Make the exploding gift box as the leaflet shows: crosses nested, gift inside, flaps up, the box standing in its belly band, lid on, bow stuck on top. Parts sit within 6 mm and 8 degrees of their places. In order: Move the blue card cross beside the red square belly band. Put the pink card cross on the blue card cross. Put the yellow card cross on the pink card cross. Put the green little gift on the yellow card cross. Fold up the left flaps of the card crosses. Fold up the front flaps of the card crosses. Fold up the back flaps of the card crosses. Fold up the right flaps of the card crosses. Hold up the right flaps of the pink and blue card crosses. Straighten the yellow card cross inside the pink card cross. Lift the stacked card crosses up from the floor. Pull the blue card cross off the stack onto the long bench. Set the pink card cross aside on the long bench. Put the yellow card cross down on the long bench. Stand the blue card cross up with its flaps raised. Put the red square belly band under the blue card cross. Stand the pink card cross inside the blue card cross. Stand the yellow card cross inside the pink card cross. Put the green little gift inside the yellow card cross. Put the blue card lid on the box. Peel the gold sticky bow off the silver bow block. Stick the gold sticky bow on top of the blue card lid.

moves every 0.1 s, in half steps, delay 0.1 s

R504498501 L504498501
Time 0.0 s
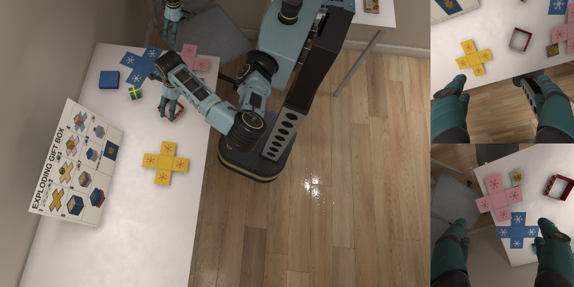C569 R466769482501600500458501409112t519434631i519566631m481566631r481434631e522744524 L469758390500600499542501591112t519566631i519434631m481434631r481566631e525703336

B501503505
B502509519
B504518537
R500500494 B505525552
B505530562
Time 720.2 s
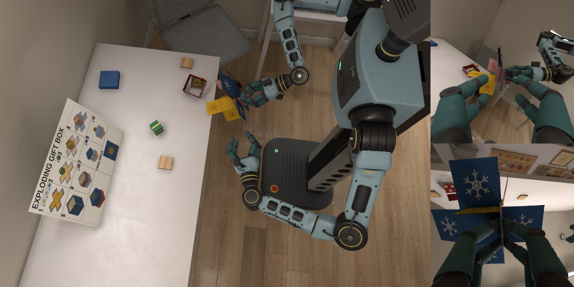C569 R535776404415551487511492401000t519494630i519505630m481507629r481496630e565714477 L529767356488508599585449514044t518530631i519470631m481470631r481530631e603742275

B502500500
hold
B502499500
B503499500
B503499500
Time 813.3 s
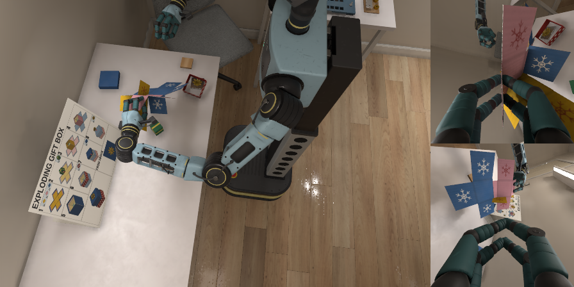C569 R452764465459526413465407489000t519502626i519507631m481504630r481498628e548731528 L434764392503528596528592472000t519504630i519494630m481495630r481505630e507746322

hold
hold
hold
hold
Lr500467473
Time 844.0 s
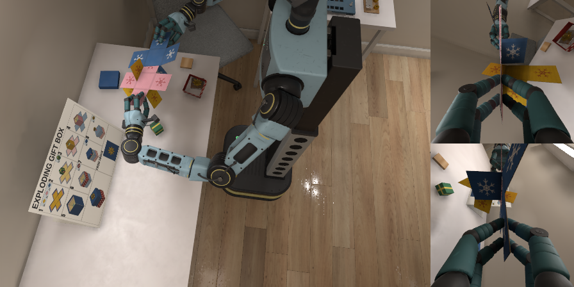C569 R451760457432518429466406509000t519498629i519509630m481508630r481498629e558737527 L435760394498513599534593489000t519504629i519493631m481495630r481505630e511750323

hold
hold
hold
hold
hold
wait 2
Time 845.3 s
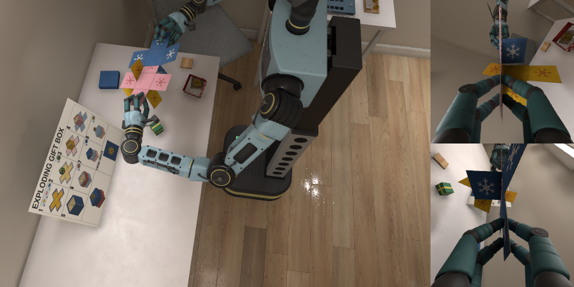C569 R451760458432518429466406509000t519498629i519509630m481508630r481498629e558737527 L435760394498513599534593489000t519503629i519493631m481495630r481505630e511750323

hold
hold
hold
hold
hold
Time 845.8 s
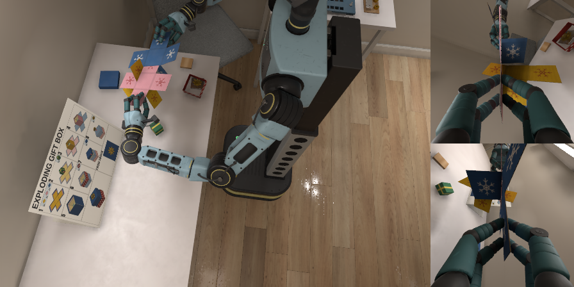C569 R451760458432518429466406509000t519498629i519509630m481508630r481498629e558737527 L435760394498513599534593489000t519503629i519493631m481495630r481505630e511750323

hold
hold
hold
hold
hold
hold
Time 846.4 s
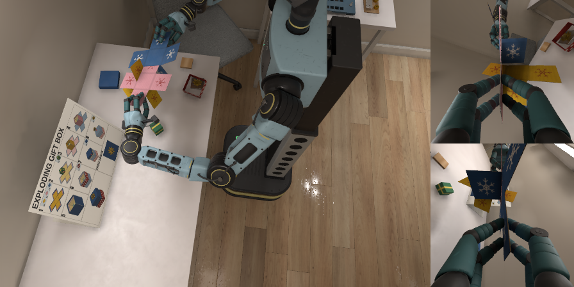C569 R451760458432518429466406509000t519498629i519509630m481508630r481498629e558737527 L435760393498513599534593489000t519503629i519493631m481495630r481505630e511750323

hold
hold
hold
hold
hold
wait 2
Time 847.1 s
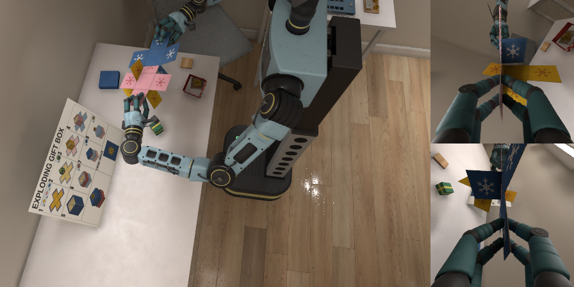C569 R451760458432518429466406509000t519498629i519509630m481508630r481498629e558737528 L435760393498513599534593489000t519503629i519493631m481495630r481505630e511750322

hold
hold
hold
hold
hold
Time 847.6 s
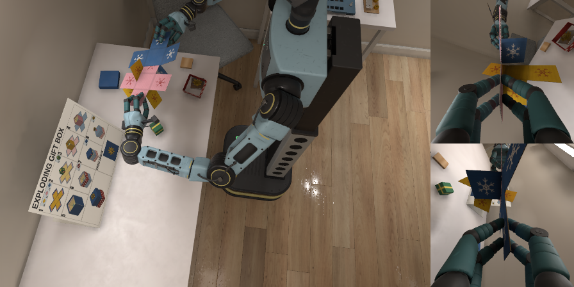C569 R451760458432518429466406509000t519498629i519509630m481508630r481498629e558737528 L435760393498513599534593489000t519503629i519493631m481495630r481505630e511750322

hold
hold
hold
hold
hold
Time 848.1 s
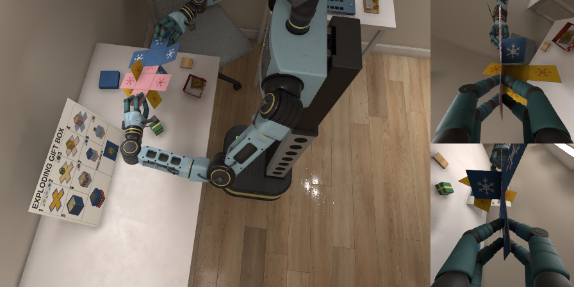C569 R451760458432518429466406509000t519498629i519509630m481508630r481498629e558737528 L435760393498513599534593489000t519503629i519493631m481495630r481505630e511750322

hold
hold
hold
hold
hold
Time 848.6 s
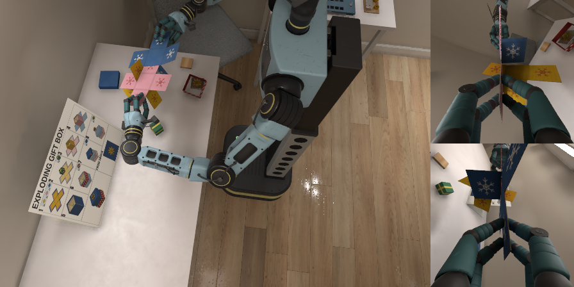C569 R451760458432518429466406509000t519499629i519509630m481508630r481498629e558737528 L435760393498513599534593489000t519503629i519493631m481495630r481505630e511750322

R504500512
R504500516
hold
R506498515
R506498515
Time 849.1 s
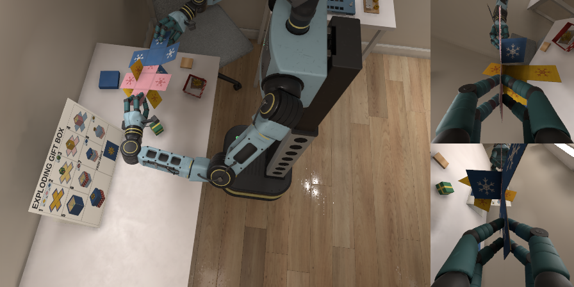C569 R451760459432518429466406509000t519498629i519509630m481508630r481498629e559737527 L435760393498513599534593489000t519503629i519493631m481495630r481505630e511750323

R506498515
R504498516
R504498518
hold
hold
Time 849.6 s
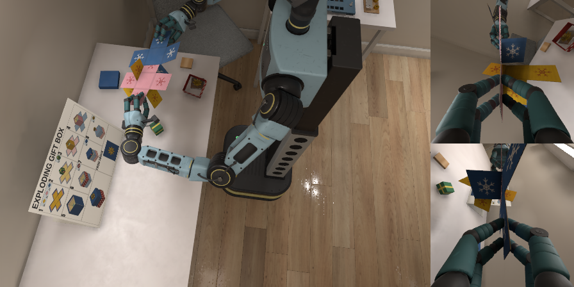C569 R452760459432518429466406509000t519498629i519509630m481508630r481498629e559737528 L435760394498513599534593489000t519503629i519493631m481495630r481505630e511750323

R506498515
R506498517
hold
hold
R504500518
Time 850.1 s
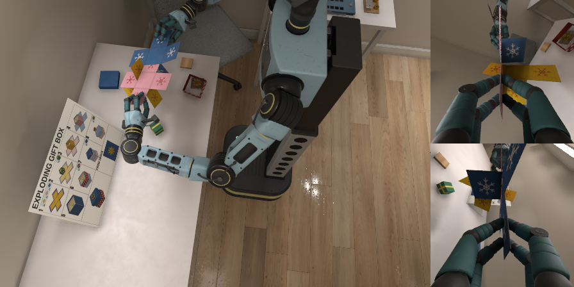C569 R452760460432518429466406509000t519498629i519509630m481508630r481498629e560737528 L436760394498512599534593489000t519503629i519493631m481495630r481505630e511750323

hold
hold
hold
R506498517
hold
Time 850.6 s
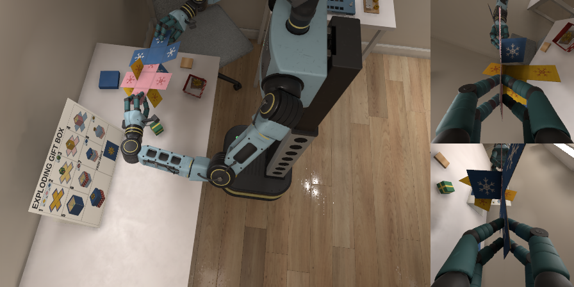C569 R452760460432518429466406509000t519498629i519509630m481508630r481497629e560737528 L436760394498512599534593489000t519503629i519493631m481495630r481505630e511750323

hold
hold
R504498516
R504498518
hold
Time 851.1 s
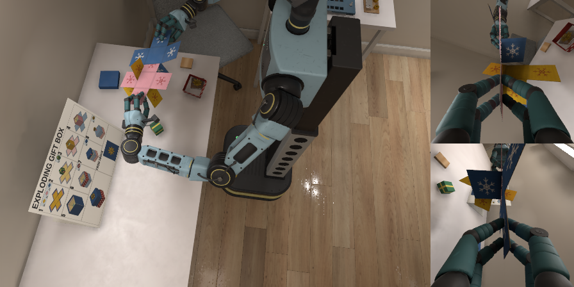C569 R452760461432518429466406509000t519498629i519509630m481508630r481497629e560737528 L436760394498512599534593489000t519503629i519493631m481495630r481505630e511750323

hold
hold
R506498517
hold
hold
hold
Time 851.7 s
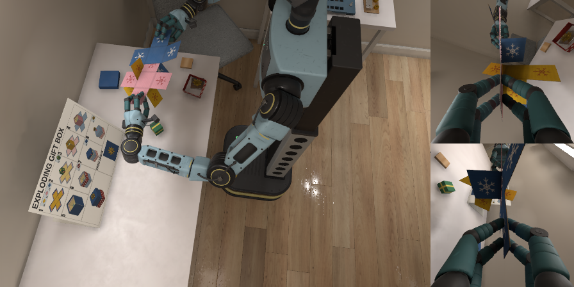C569 R452760461432518429466406509000t519498629i519509630m481508630r481497629e560737528 L436760394498512599534593489000t519503629i519493631m481495630r481505630e511750323

R504498518
hold
hold
hold
R506498517
hold
